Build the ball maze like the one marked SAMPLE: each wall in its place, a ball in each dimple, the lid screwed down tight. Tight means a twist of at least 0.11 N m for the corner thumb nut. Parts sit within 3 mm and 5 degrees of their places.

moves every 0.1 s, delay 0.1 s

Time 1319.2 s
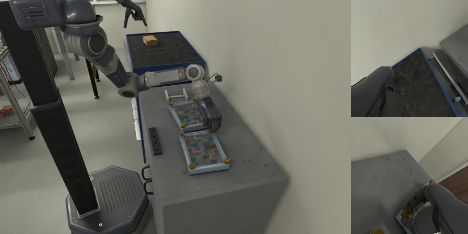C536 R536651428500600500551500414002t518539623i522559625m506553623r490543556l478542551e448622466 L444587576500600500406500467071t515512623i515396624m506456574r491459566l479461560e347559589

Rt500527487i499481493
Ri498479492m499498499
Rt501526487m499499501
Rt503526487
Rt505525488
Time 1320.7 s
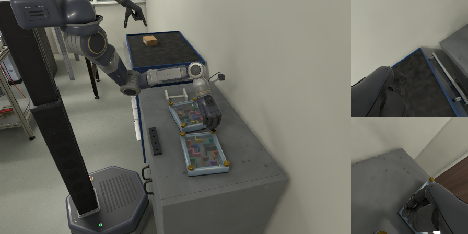C536 R537650429501600500543500410000t516555617i523548623m505541619r490543556l479542551e450620468 L444587576500600500406500467071t515512623i515396624m506456574r491459566l479461560e347558589

hold
hold
hold
hold
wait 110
R499499495
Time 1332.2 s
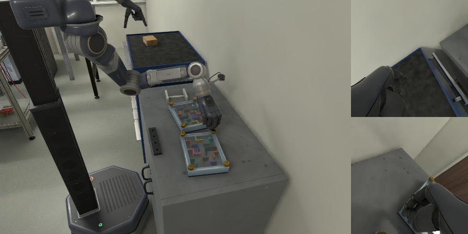C536 R536650429501600500543500410000t516555617i523548623m505541619r490543556l479542551e450620468 L444587576500600500406500467071t515512623i515396624m506456574r491459566l479461560e347558589

R499495495
R499490495
R498487497
R498487499t502503498i499497498m500504501r500500502l500499501
R499489500t500490505i500504502m501511505r500499504l500499504
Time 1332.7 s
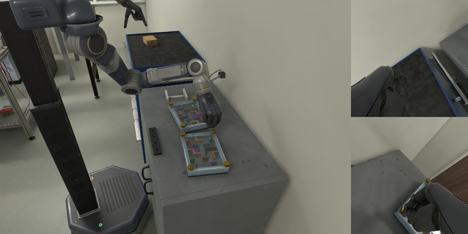C536 R536645427500600500542500409000t516557617i522547622m505541618r490543557l479542551e452619469 L444587576500600500406500467071t515512623i515396624m506456574r491459566l479461560e347559589

R500493499t499480508i501509503m501516507r500499506l500498505
Rt499480507i501508502r500499505l500498507
Rr500499505
Rm501514507r500499504
R499500499l500500501
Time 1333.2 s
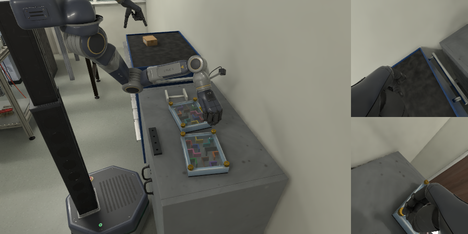C536 R536643428500600500542500409000t516553618i523552623m505544618r490541565l479539559e452618469 L444587576500600500406500467071t515512623i515396624m506456574r491459566l479461560e347559589

hold
R500499495500498500500t498479506i501509502m501516507
R502497483500492500500e503500497
R503496472500487500500t498479506i501509502m501516507
R504497468500484500500t499489502i500505500m500509502
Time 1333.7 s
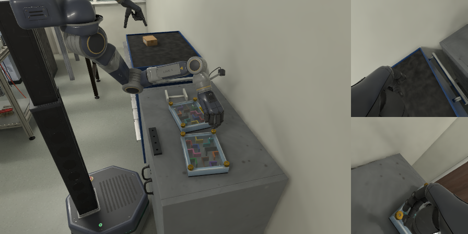C536 R537642423500600500550500413007t515536623i524560625m506558625r490540566l479539559e453618469 L444587576500600500406500467071t515512623i515396624m506456574r491459566l479461560e347558589

R504498467500483500500t500494500i500504500m500506500
R505499468500483500500t500494500i499505500m500506500
R505499468500483500500t500496500
R505500468500483499500t500495500i500505500m500505500
R504500468500483499500m500504500
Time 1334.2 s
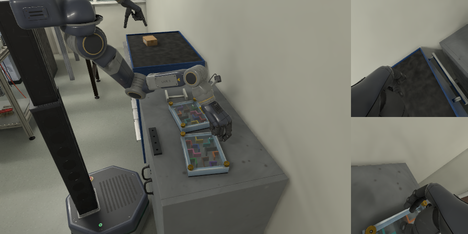C536 R540641404500600500577500436026t515526624i523567626m506567625r490540566l479539559e460620459 L444587576500600500406500467071t515512623i515396624m506456574r491459566l479461560e347559589

R503500467500483500500
R503500467500483500500i500501500
R503500468500483499500
R503502469500484499500
R503505471500485500500e519494479
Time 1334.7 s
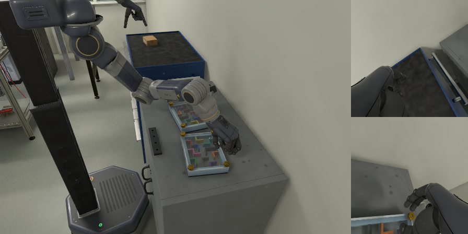C536 R542642388500600500592500460031t515524624i524570625m506570625r490540566l479539559e468619450 L444587576500600500406500467071t515512623i515396624m506456574r491459566l479461560e347559589

R503507476500488500500e516494482
R501504487500493500500
hold
hold
hold
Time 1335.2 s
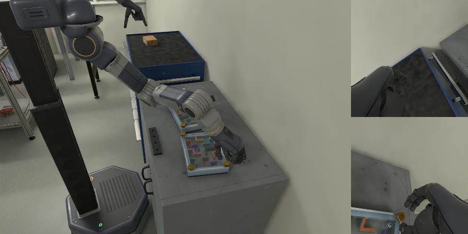C536 R543644380499600500597501475031t515524624i524570625m506570625r490540566l479539559e475617442 L445587576500600500406500467071t515512623i515396624m506456574r491459566l479461560e347559589

R499500500
hold
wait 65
R499500499
R500503500
R500507500t500501500i500499500m500499500
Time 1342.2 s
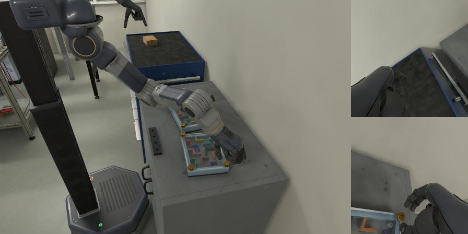C536 R543644381500600500597500474031t515524624i524570625m506570625r490540566l479539559e474618442 L444587576500600500406500467071t515512623i515396624m506456574r491459566l479461560e347559589

R500510500
R500511500t501500500
R500509500t501504499i500497499m500497499
R499507500t500501500i500499500m500498500
R499505500t500504499i500498499m500498499
